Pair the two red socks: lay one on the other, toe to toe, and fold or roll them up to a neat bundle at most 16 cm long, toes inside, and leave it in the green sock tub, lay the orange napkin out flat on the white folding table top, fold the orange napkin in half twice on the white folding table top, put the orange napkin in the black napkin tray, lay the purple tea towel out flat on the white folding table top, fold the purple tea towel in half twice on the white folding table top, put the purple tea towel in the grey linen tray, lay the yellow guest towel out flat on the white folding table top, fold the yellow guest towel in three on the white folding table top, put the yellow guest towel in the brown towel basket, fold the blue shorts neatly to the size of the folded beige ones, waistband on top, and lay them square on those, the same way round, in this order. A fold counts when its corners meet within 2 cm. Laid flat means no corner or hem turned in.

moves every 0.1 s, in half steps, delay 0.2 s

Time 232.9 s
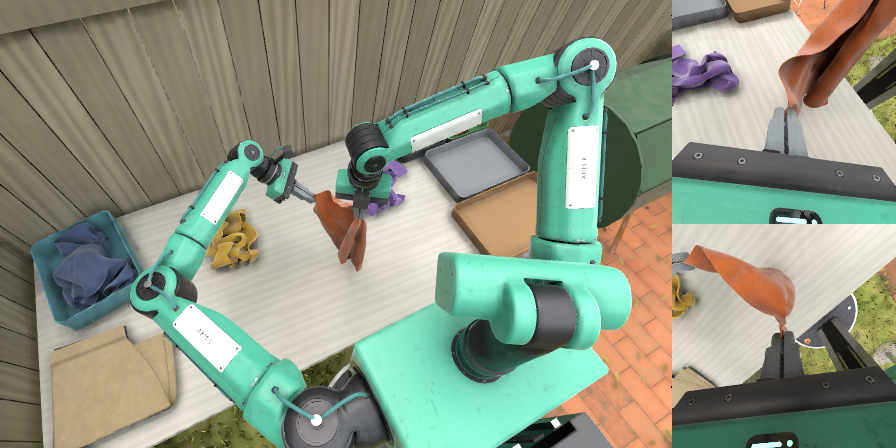C559 R513680360500600500599500488002e600599380 L484707392574566487481502402002e414676310

R485512462500480500500 L472476489506530516500e519468526
R485512462500478500500 L472476487504532516500e518470522
R487512462500478500500e470510497 L470478489504532516500e518470522
R487512464500478500500 L472478489506532514500e518472520
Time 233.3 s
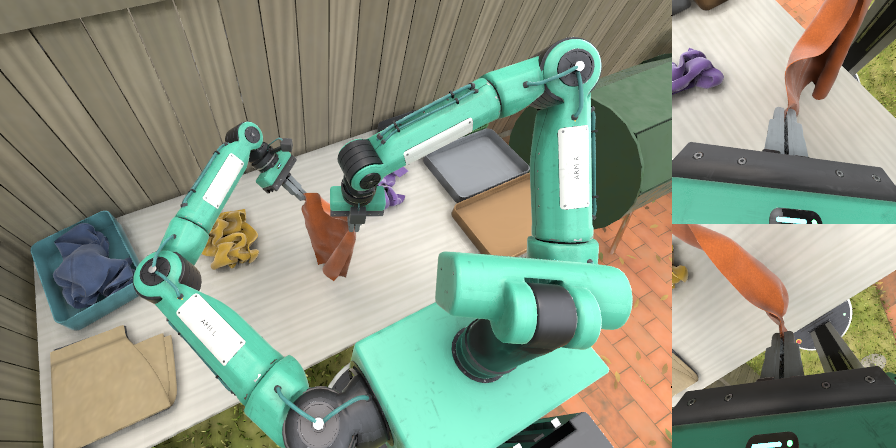C559 R509683352500600500600500504002e593599380 L477702390561575474458503409002e418669315

R481508462500480502500 L472474489508530514500
R471512455500482500500 L472482481508530514500
R459510451500482500500 L472482477510530512500e498466494
R451510449500482500500 L475482475512528510500e492454486
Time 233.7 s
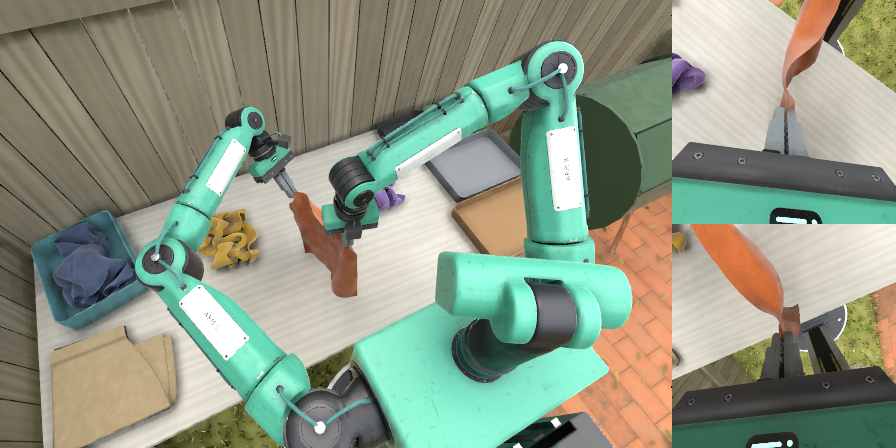C559 R505686345500600500598500520002e586600379 L471697388546582465438501421002e420663318

R451510447500484502500 L475482473512528510500e490450482
R453510449500484502500 L475484473512530510500e492452482
R455510449500484502500 L475484475512530508500e492454482
R457510451500484500500 L474484477512528508500e492458480
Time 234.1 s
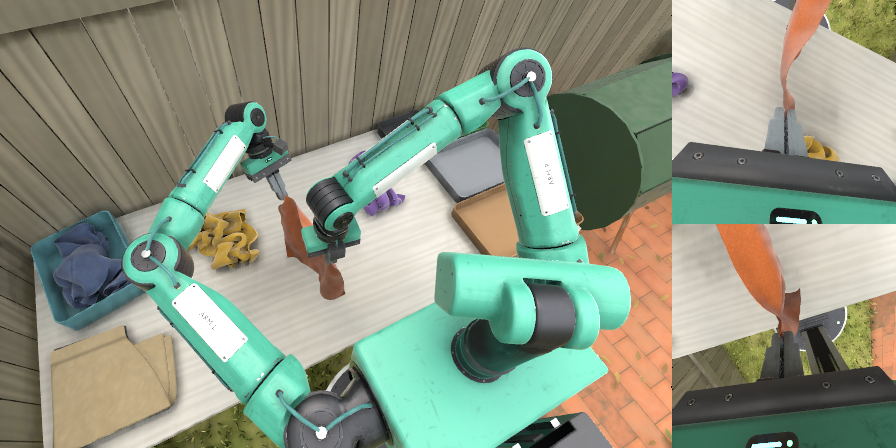C559 R495688334500600500595500532002e572602375 L465694383531588464423501436002e418654315

R459508455500486500500 L478484480510526508500e492470482
R479504474 L490492486506514506500
R496500492 L498496496
hold
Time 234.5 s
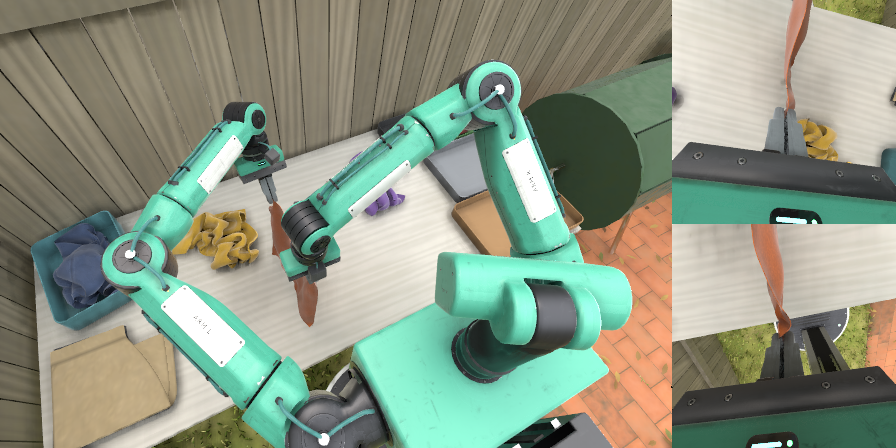C559 R485691324501600500590499543002e559604370 L459691378518592466411500454002e416645310

hold
L504498498
R502498496500498500500
L502496496
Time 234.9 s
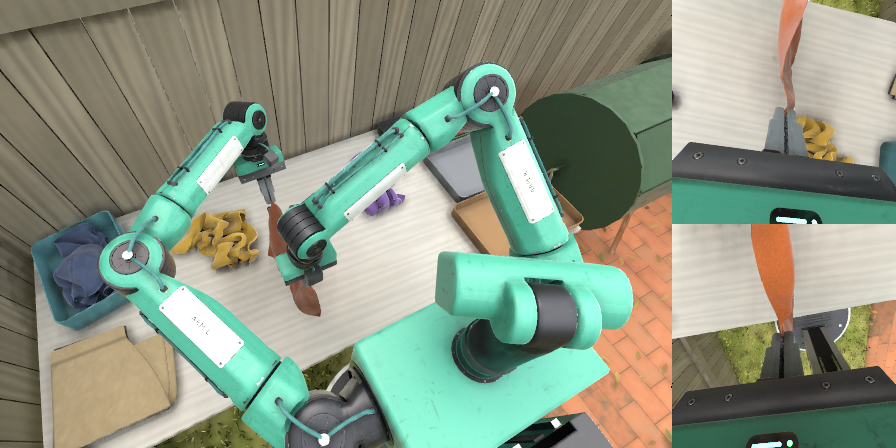C559 R485691323500600500590500543002e559604370 L458691378516593466411500455002e416645309

L504498496
hold
L504498498
hold
